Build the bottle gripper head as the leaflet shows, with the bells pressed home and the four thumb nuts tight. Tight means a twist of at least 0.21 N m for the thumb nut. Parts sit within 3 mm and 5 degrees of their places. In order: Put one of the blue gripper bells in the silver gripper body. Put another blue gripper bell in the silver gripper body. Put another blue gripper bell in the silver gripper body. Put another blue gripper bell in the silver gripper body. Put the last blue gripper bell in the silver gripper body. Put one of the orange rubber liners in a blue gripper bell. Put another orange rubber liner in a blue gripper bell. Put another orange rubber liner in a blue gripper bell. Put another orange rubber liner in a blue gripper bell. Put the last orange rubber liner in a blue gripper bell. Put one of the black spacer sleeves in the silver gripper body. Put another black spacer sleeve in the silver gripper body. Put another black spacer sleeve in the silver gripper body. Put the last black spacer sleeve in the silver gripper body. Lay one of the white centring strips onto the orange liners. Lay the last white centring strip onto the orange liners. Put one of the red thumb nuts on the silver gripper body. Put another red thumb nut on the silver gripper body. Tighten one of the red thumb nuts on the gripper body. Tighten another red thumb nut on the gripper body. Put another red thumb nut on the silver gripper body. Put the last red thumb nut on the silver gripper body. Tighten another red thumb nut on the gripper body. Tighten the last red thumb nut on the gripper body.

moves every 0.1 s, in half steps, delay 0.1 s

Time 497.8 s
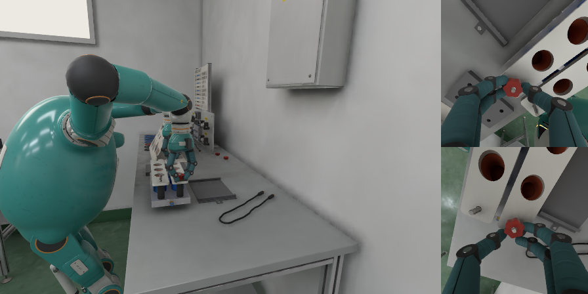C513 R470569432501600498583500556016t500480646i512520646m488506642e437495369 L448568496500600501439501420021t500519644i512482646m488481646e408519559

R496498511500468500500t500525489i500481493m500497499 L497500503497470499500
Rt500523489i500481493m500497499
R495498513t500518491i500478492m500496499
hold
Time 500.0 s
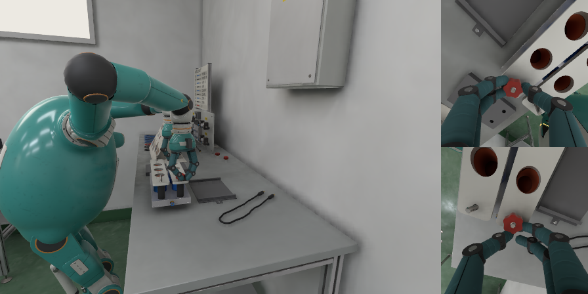C513 R471568432503600498575499566010t500488644i512519647m488512645e436495369 L448568497500600500450500413020t500519644i512482646m488481646e408519559

Rt500482501i500509499m500513501
Rt500492500i500505500
Rt500498500
R498500501500498500500i500500501
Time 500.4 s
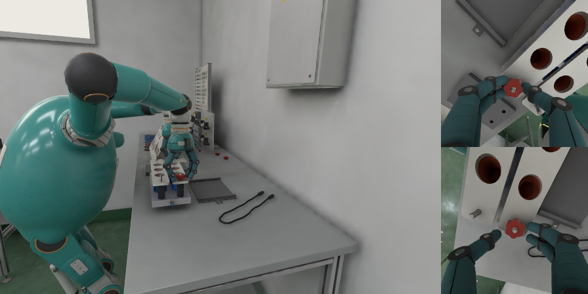C513 R469568434501600498574500567042t500469645i512528646m488527646e437495369 L448568497500600500450500413020t500519644i512482646m488481646e408519559

R496500502500488500500
R495500504500480500500t500501500i500499500
R496500506501476502500
R496500506501474502500
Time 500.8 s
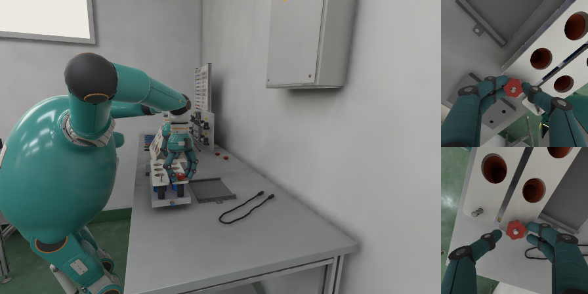C513 R469569434501600499567500574041t500470645i512528647m488528647e437495369 L448568497500600500450500413020t500519644i512482646m488481646e408519559

R495502504501474502500
R494502505501478502500t500503500i500496500m500496500
R495500504501486502500t500511500i500488500m500488500
R499500503500496500500t500511500m500501500
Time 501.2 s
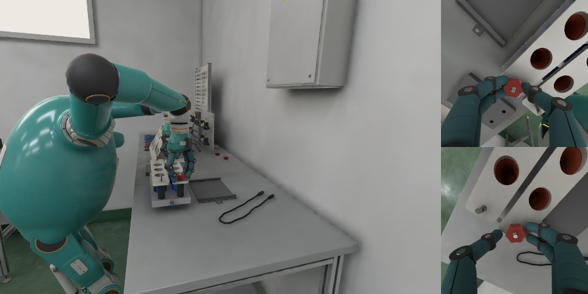C513 R468569435500600500553500585037t500472645i512526646m488526646e437495369 L448568497500600500450500413020t500519644i512482646m488481646e408519559

Ri500493500m500499500
R500500500500500500500t500506498i500496498m500494498
Rt500516493i500488495m500484495
R500502500t500525487i500480491m500478492
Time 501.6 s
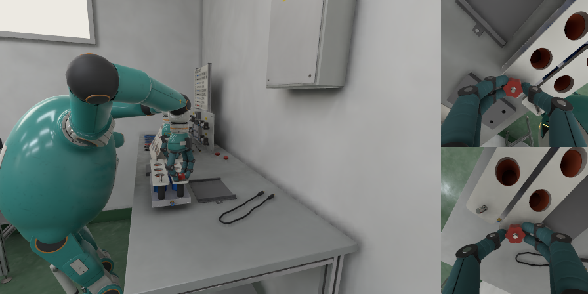C513 R468569435500600500552500585025t500479645i512520647m488521646e437495369 L448568497500600500450500413020t500519644i512482646m488481646e408519559

Ri500480492
Rt500520492i500482494m500486496
hold
Rt500522490i500480493m500484495
R498500501500504500500t500525488i500478491m500482493 L499498503502504499500
R498500501500522500500 L499498503502522499500
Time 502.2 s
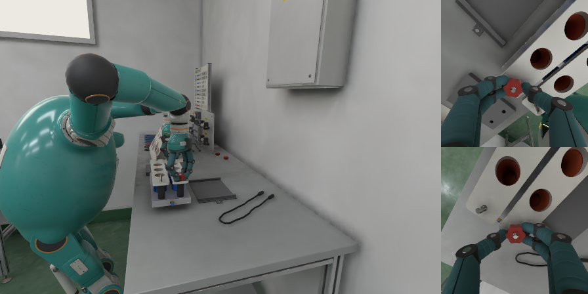C513 R468569435500600500552500585021t500480645i512519646m488518646e437495369 L448568497500600500450500414020t500519645i512482646m488481646e408519559

R499500503498542501500i500479492 L498498501500542500500
R499500503498552501500 L499496503501552502500
R501500502500550500500 L499496503501548502500
R500500500500530500500 L499498503500530500500
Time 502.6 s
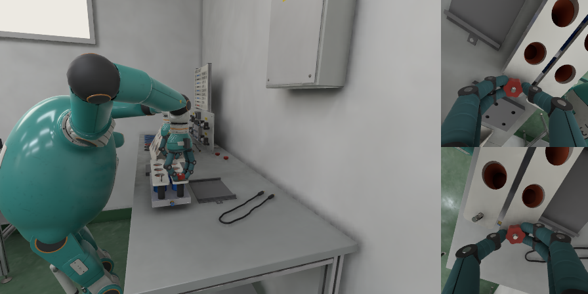C513 R468569436500600499572501569021t500480645i512518646m488518646e438495369 L448568497500600500429500429020t500519645i512482646m488481646e408519559

R500500500500510500500
hold
hold
R500500500500524500500 L501496502500526500500
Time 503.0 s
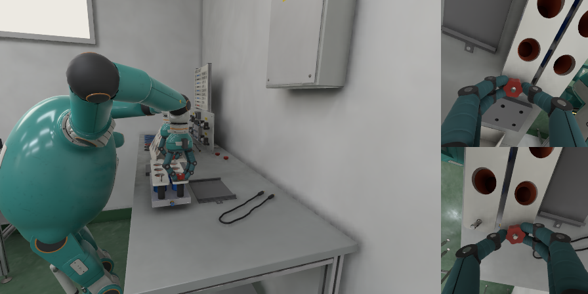C513 R468569436500600500581500559021t500480645i512518646m488518646e437495369 L448568497500600500421500439020t500519645i512482646m488481646e408519559

R500500500500550500500 L501496502500550500500
R500500500500558500500 L501498502502558499500
R500500500500558500500 L501498502502558499500
R500500500501558502500e502504499 L501496502500558500500
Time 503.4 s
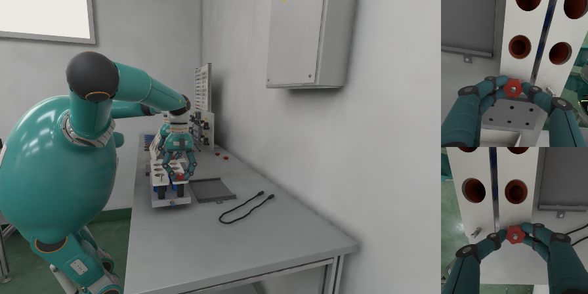C513 R468569436500600500594500533021t500480645i512518646m488518646e437494370 L448568497500600500407500464020t500519645i512482646m488481646e408520559

R502500499501554502500 L501496502500556500500
R502500499500534500500 L501496502500536500500
hold
hold
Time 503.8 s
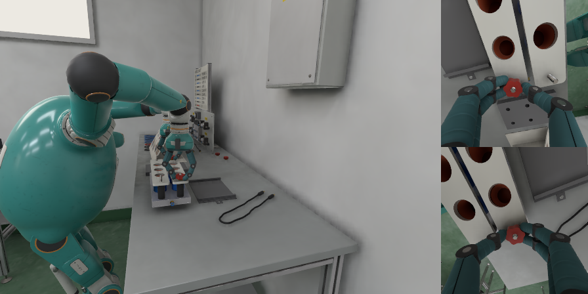C513 R468569436500600500600500498021t500480645i512517646m488518646e437495370 L447568497500600500400500500021t500519645i512482646m488481646e408520559

R502500499500520500500 L502496499502516499500
R502500499500538500500 L502496499502530499500
R501500497500542500500 L502496499500534500500
R501500497500540500500 L502496499500532500500
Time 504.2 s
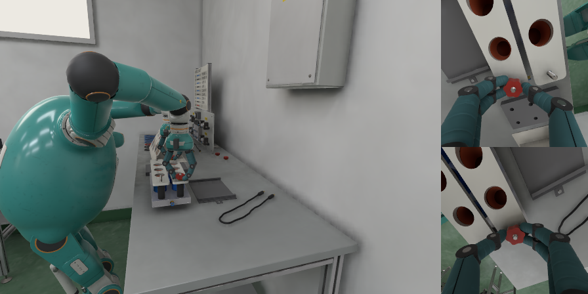C513 R468569436500600500599500484020t500480645i512517646m488518646e437494370 L447568497501600500401500510021t500519645i512482646m488481646e408520559

R501500497500526500500 L502496499500522500500
Ri500483493m500480492
hold
hold
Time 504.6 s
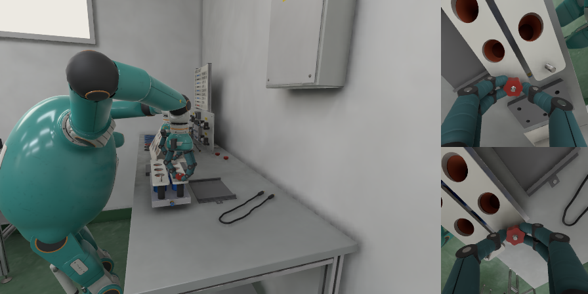C513 R468569436500600500594500466020t500480645i512517646m488519646e437494370 L448568497500600500403500525021t500519645i512481646m488482646e408520559

L501496493500514500500t500474488i500524490m500521491
L502494490498528501500
L500494491498534501500
L500496491500532500500
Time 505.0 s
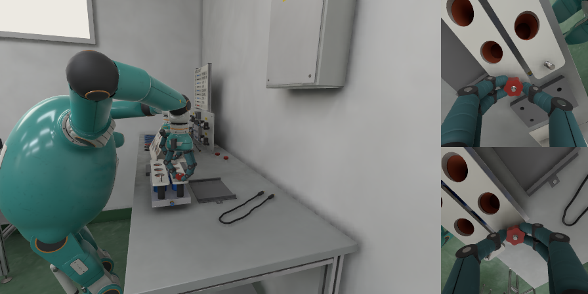C513 R468569436500600500594500466020t500480645i512517646m488519646e437494370 L448568497500600500406500534020t500519645i512482646m488482646e408520559

L499496492500522500500
hold
hold
R502500499500502500500
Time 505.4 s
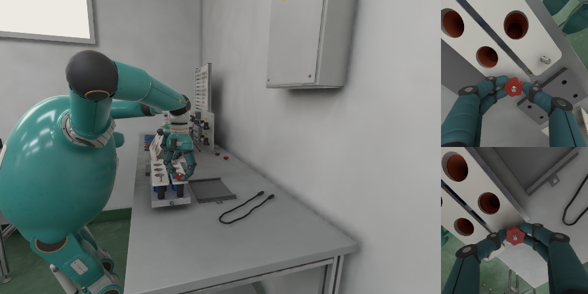C513 R468569436500600500594500466020t500480645i512517646m488519646e437494370 L448567497500600500412500548020t500520645i512482646m488483646e408520559

hold
hold
hold
L498496495
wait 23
L500500500500500500500
hold
R500500500
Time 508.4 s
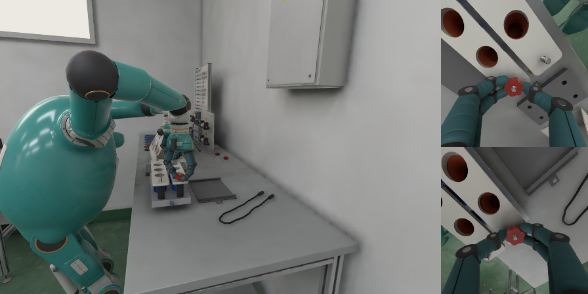C513 R468569436500600500594500466020t500480645i512517646m488519646e437494370 L448568497500600500412500547020t500520645i512482646m488483646e408520559

hold
Rt500516494i500490497m500487496 L499498498t500483494i500514495m500512496
Rt500503499i500498499m500498499 L498496496500504500500t500497499i500503499m500502499
Rt500499500i500501500m500501500 L498496495500506500500t500501500i500499500m500499500
R500500500t500498500i500502500m500502500 Lt500502500i500498500m500498500
R501490502500500500500t500497500i500503500m500503500 L497486497500496500500t500503500i500497500m500497500
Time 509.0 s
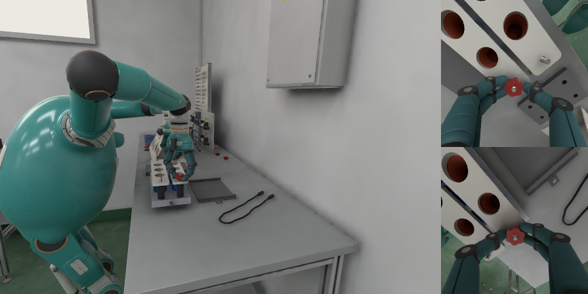C513 R468569436500600500594500466024t500478645i512518646m488521646e437494370 L448567497500600500413500549024t500522646i512481646m488481646e408520558

R504466505500496500500t500495500i500507500m500504500 L496460500499484498500t500505500i500495500m500495500
R511450515500486500500t500494500i500508500m500506500 L495446502499462498500t500506499i500494500m500494499
R526456532499468498500 L490456507499432498500t500504500i500494500m500494500e490450507
R542478553499450498500 L489472509500412500500e486448513
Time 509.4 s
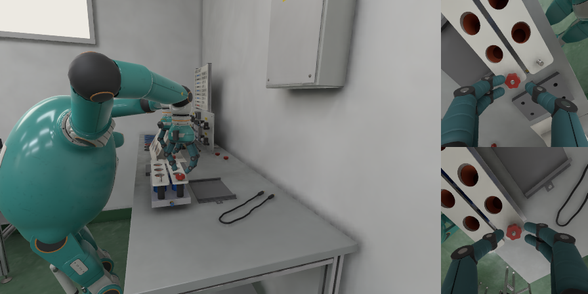C513 R469561438500600500596500473036t500473645i512525646m488526646e438494370 L447559496501600500404501529035t500527645i512476646m488475646e408516558

R559502572500434500500i500502500 L487482510500404500500t500501500
R568518581500424500500 L487490510499402498500
R569522585501420497500 L486490508499402498500
R568524586501418497500 L484492509499402498500
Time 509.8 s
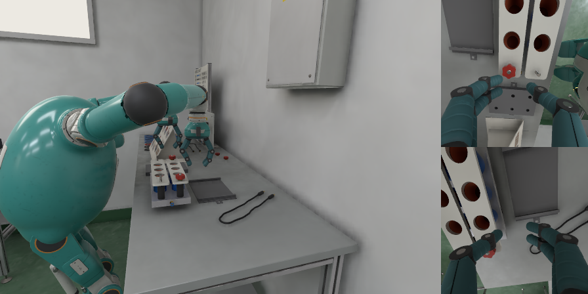C513 R485563457500600501595500533040t500471645i512528646m488528646e464512385 L443555499501600501414502449039t500529645i512473646m488472646e405506562

R567524584501420497500e566554582 L484494507500404500500
R568524586501418497500e555544587 L486492508500402500500
R569524585501418497500e546540591 L486492508502402499500
R569526583501420497500e538536593 L486494508500402500500
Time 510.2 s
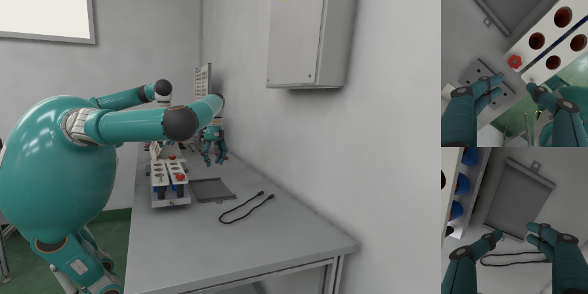C513 R497567474500600501564499577040t500471645i512528646m488528646e474520400 L440553500501600502462502408040t500529645i512473646m488472646e403503563

R569526585503418497500e531530596 L486492508500400500500
R569526585503420497500e522524597 L484494509501404502500
R571524584503418497500e517516604 L484492507500402500500
R568524581501422497500e508510609 L488494508500416500500e486472504
